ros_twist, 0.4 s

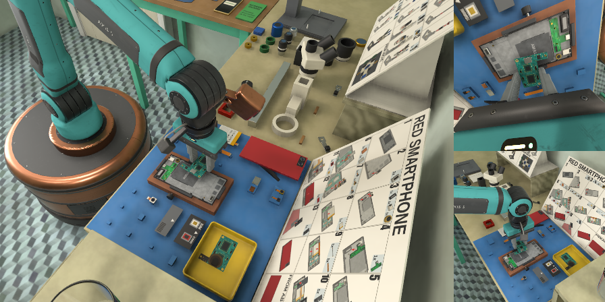R 749 -94 49, 0 0 -100, -100 4 0, 38. Camera 1005 -427 639, -30 53 -80, 86 52 2

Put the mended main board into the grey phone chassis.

twist: {linear: {x: 0.055, y: -0.065, z: -0.011}, angular: {x: 0.01, y: 0.01, z: 0.17}}
gripper: {position: 0.033}
